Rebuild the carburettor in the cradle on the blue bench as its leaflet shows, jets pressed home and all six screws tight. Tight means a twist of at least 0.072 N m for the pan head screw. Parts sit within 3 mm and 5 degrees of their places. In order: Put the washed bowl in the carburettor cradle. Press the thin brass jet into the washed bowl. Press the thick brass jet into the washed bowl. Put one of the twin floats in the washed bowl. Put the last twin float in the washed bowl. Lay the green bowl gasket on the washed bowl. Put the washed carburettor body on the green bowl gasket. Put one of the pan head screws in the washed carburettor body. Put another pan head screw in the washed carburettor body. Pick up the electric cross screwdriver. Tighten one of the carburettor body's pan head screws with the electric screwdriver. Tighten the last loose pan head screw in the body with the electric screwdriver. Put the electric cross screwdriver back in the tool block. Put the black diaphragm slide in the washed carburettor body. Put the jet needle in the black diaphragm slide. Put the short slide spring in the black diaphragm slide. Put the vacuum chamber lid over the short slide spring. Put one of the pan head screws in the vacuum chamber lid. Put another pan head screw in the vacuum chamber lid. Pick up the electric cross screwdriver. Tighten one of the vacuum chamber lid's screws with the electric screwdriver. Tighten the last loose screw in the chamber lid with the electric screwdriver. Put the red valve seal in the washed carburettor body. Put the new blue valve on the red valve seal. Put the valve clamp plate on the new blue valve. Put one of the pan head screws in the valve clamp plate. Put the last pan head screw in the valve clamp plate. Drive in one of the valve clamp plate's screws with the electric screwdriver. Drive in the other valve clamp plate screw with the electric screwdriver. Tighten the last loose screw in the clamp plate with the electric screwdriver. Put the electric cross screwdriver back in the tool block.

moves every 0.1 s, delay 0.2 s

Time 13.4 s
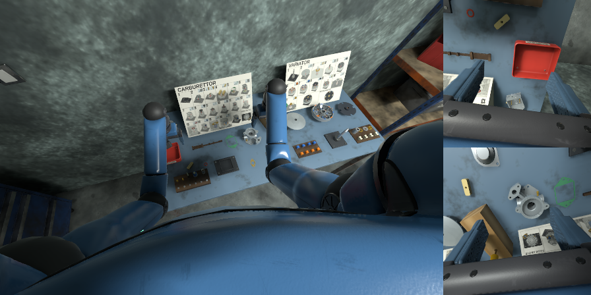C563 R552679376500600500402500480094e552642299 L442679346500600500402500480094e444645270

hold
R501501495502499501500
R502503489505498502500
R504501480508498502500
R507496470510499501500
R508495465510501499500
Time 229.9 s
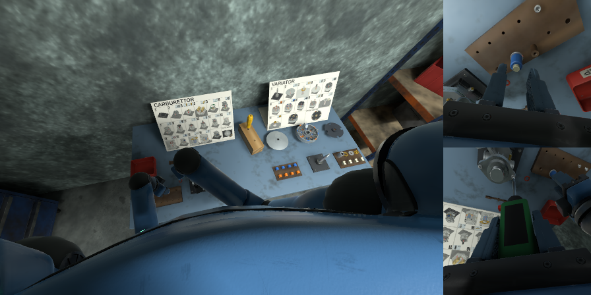C563 R463666311478594524426500433046e538651264 L429715301507599512416500554032e452650219

R515483507504501508500
R524490507502500504500
R531498506499500497500
R529505504498500494500
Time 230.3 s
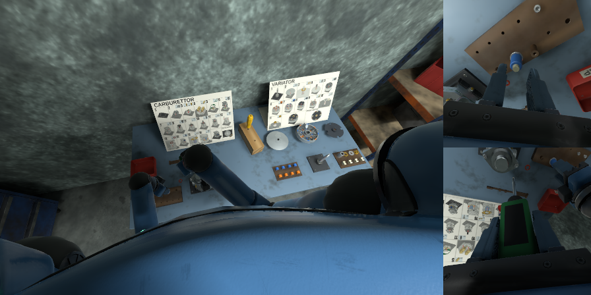C563 R471659314470591528426496433046e544651262 L429715301507599512416500554032e451650219

R523511503497499493500
R514513502498499495500
R506513500
R502507499500500499500
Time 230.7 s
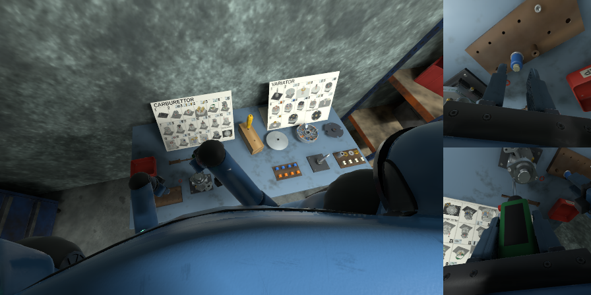C563 R481663316477594524426500432046e547652260 L429715301507599512416500554032e451650219

R501501499
hold
hold
R500502499
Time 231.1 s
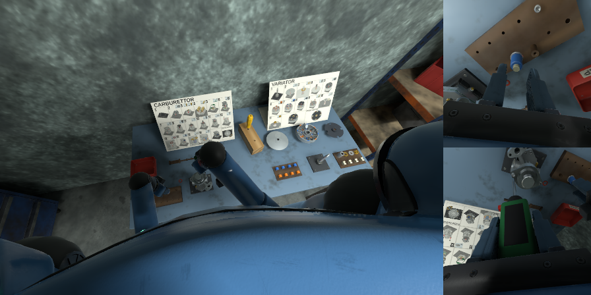C563 R481665315478595524426500432046e548652260 L429715301507599512416500554032e451650219

R501505498
R501505498
R500503499
R500502500
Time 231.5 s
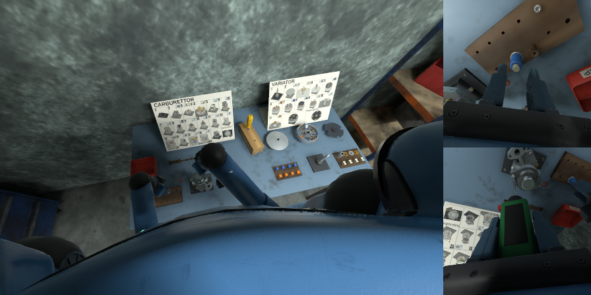C563 R482667315478595524426500432046e550652259 L429715301507599512416500554032e452650219

R500502500
R500503500
R500505500
R500506500
R499508500
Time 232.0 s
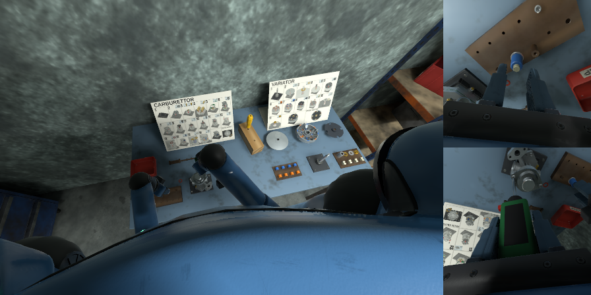C563 R482668315478594524426501432046e550652259 L429715302507599512416500554032e451650220

R500509501
hold
hold
hold
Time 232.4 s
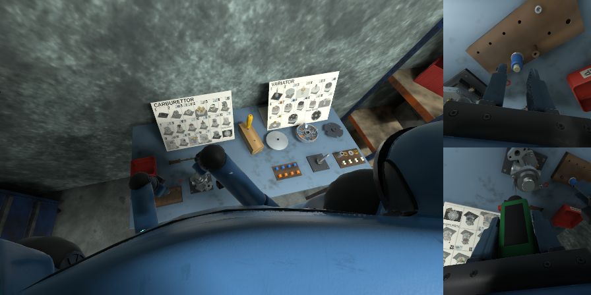C563 R481668315478594525426501432046e550652259 L429715302507599512416500554032e451650220

hold
R499508501
hold
R500508501
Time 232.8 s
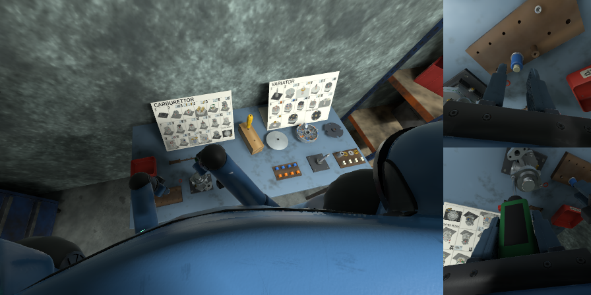C563 R482668315478594525426501432046e550652259 L429715302507599512416500554032e451650220

hold
R500508501
hold
R500508500
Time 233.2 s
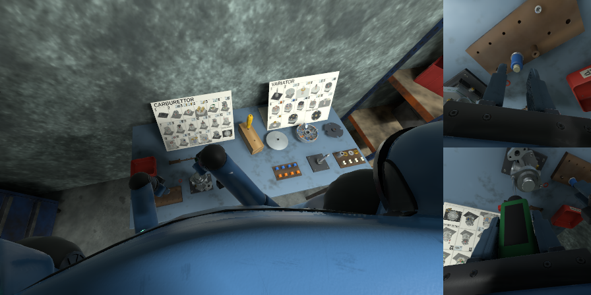C563 R481669315478594525426501432046e550652259 L429715302507599512416500554032e451650220

hold
hold
R500508501
hold
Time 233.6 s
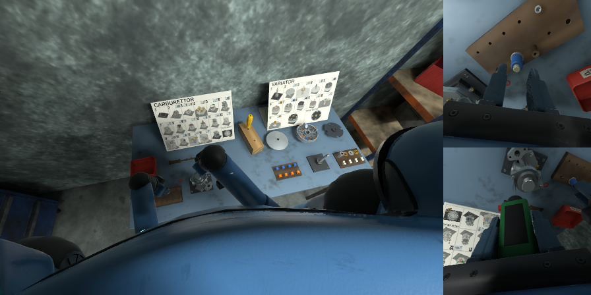C563 R481669315478594525426501432046e550652259 L429715302507599512416500554032e451650220

hold
hold
hold
hold
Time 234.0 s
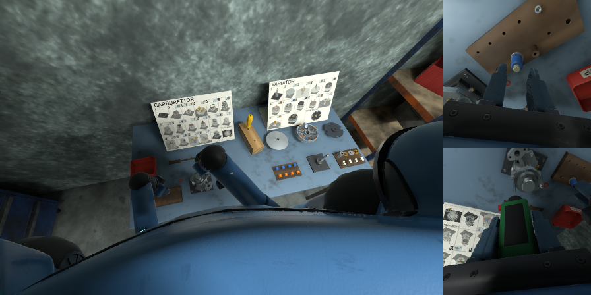C563 R481669315478594525426501432046e550652259 L429715302507599512416500554032e451650220

R500508501
hold
hold
hold
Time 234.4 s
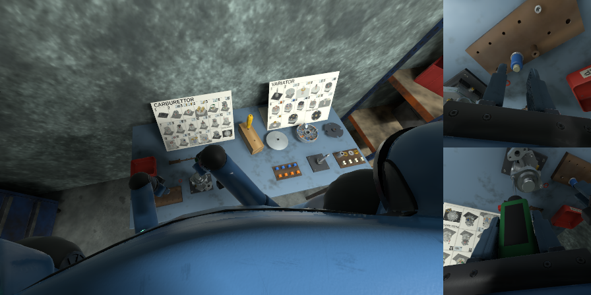C563 R481669315478594525426500432046e550652259 L429715302507599512416500554032e451650220

R500507501499501500500
hold
hold
hold
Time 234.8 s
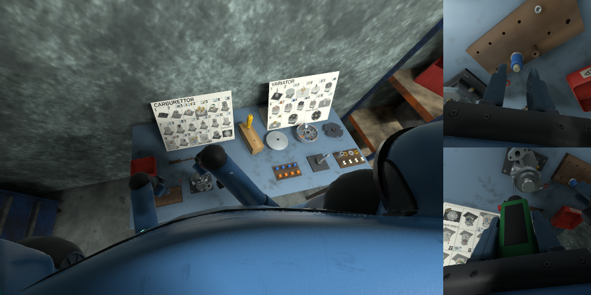C563 R482669315478595524427501432046e550652259 L429715302507599512416500554032e451650220

hold
hold
hold
R500504501500500500500
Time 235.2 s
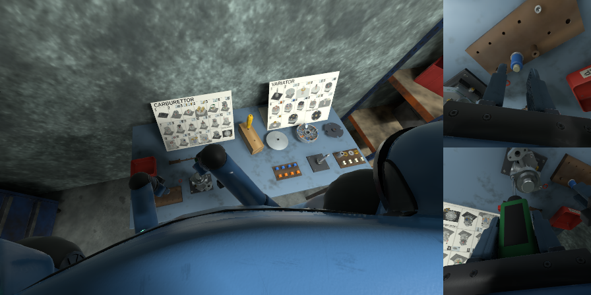C563 R481669315478594524428500431046e550652259 L429715302507599512416500554032e451650220

R500502501500496500500
R500500501499491500500
R500499501500489500500
R501497500500492500500
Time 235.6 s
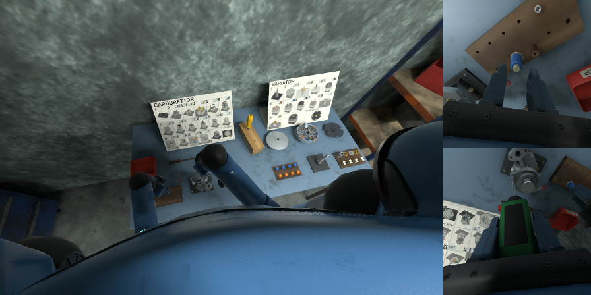C563 R482669315476595522432500427046e550652258 L429715301507599512416500554032e451650219

R501495499
R501494499
R501493500 L500499500500499500496
R503488502 L502493503499497500500
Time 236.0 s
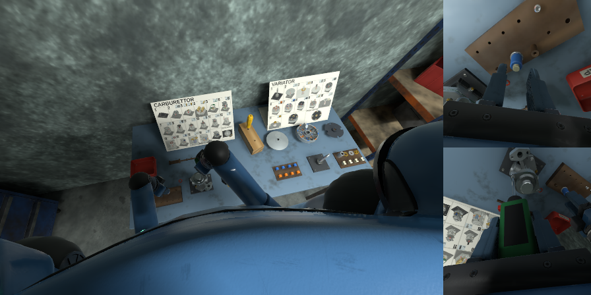C563 R482668315474595520439500421046e550652259 L429715301507599512416500554032e451650219

R508484505 L505488506499495500500
R520492512 L510494510498492500500
R532503518 L513503513496488500500
R539511521 L514509515495485501500
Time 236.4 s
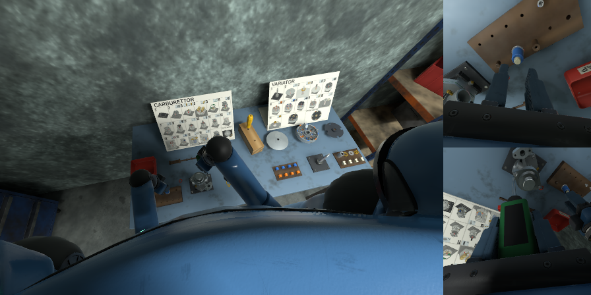C563 R485663317474595520439500421046e549652260 L431712303507599511413500549028e451650220

R541515522 L515511516495483502500
R537513520 L516511516496483501500
R531509517 L515510515496484501500
R524506513 L512512515497486501500
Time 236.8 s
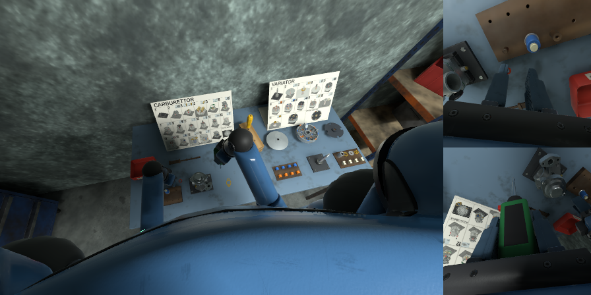C563 R503669327474595519439499421046e552652255 L438717311502600504403501523028e446652229

R516503510 L510515513498488501500
R508501505 L507517508498492501500
L504516505499496500500
L502509502
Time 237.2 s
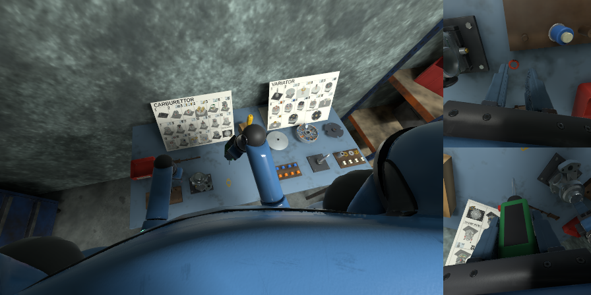C563 R511671332474595519439500421046e553652254 L443723317500600500400500506028e446652238

hold
L500500499
hold
L500501499
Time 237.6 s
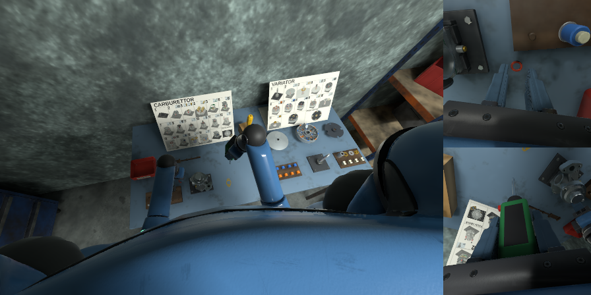C563 R511671332474595520439500421046e553652254 L443726317500600500400500504028e446652239

L501506499
L501511499
L500513500
L500512499
